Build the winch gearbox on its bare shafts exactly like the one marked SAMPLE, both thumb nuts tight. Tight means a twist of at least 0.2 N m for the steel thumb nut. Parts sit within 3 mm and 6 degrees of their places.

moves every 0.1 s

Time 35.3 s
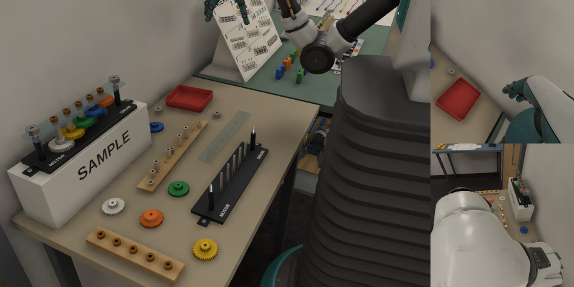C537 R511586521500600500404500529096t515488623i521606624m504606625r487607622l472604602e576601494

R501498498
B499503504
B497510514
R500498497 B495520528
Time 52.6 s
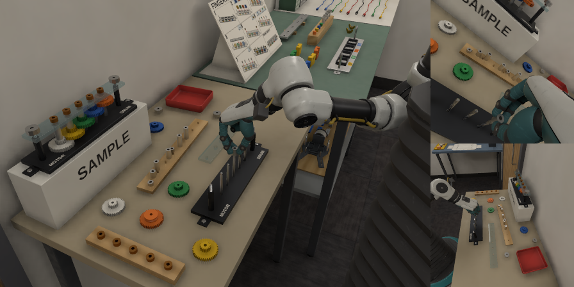C537 R513629419500600500412500548003t515536623i524555625m506553625r490542556l478541551e611602420

hold
R500499499501499500500
hold
hold
R500499499
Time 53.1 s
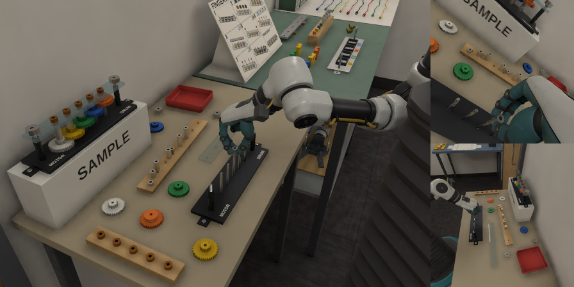C537 R513629419500600501412499547003t515536623i524554625m506553625r490543556l478542551e612602420

R499501499
R499503499
R500504499
R501504499
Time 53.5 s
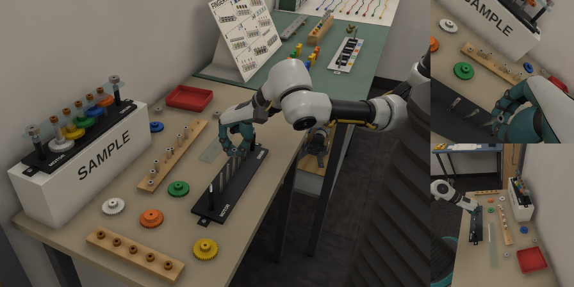C537 R513631419500600501412499547003t515536623i524554625m506553625r490543556l478542551e612602420

R501504499
R500504499
R500504499
R500504499t502514496m500495498
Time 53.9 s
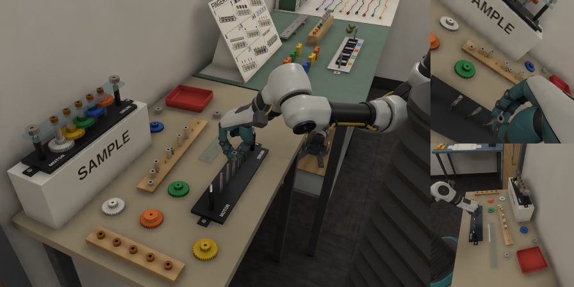C537 R513633419500600501412499547003t515536623i524554625m506553625r490543556l478542551e612602419

R500504499
R500504499
R500504500
R500504500
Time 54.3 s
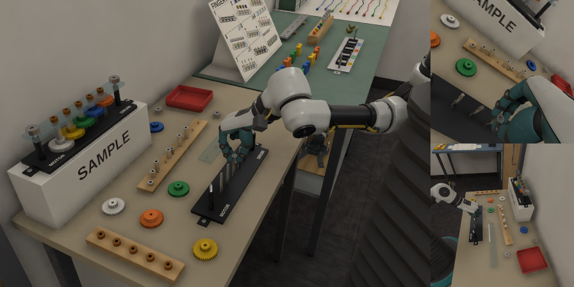C537 R513635419500600501412499547003t515536624i524554625m506553625r490543556l478542551e613602419

R500503500
R500504499
R500505499
R500505499
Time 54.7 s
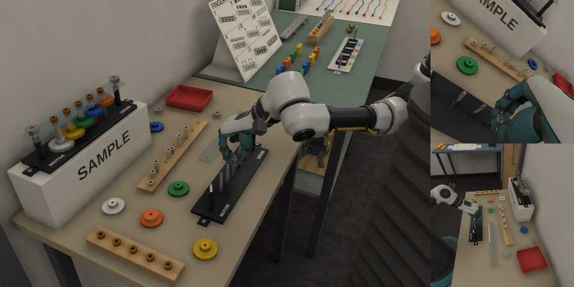C537 R513637419500600501412499547003t515535624i524554625m506553625r490543556l478542551e613602419

R500504499
R500504499
R500504499
R500503500
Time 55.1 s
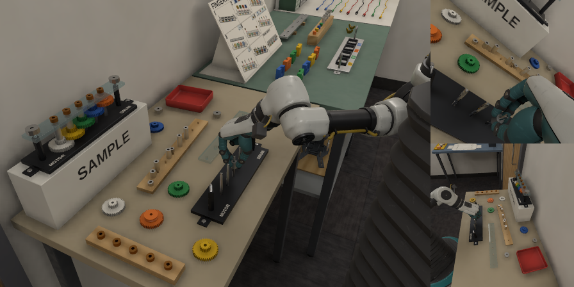C537 R513639419500600501412499547003t515535624i524554625m506553625r490543556l478542551e614602419

hold
hold
hold
Rt501507498i498495498m500497499
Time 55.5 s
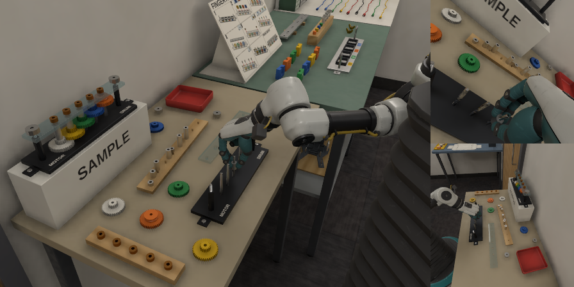C537 R513640419500600501412499547003t515535624i524554625m506553625r490543556l478542551e614602419

Rt499500500i500499500m500499500
Rt500498500i500502500m500502500
Rt500496500i500504500m500505500
Rt500490500i501513500m500514500r500499502l500499501
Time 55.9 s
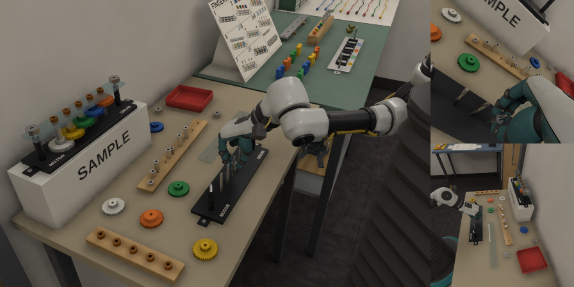C537 R513640419500600501412499547008t515533624i524557625m506555625r490543556l478542551e614602419

Rt500486500i501516500m500516500r500498506l501498505
Rt500492500i499511500m500512500r500499504l501499503
R500499498t500498500m500505500r500497504l501498505
Ri499500500r500499505l501499504
